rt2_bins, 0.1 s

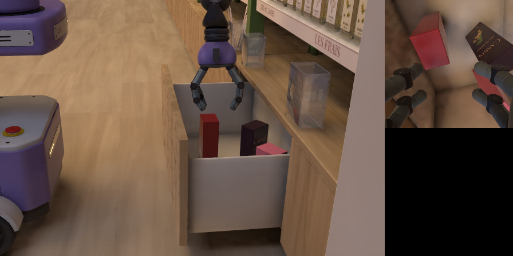R 535 -56 289, 2 -22 -97, 97 -22 6, 58, tips 18 -37 146, 18 37 146, -18 37 146, -18 -36 146. Camera 337 -1068 675, 12 91 -40, 99 -13 1

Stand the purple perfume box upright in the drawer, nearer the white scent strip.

0 132 123 128 147 122 115 137 128 128 128 128 128 128 128 128 128 128 128 128
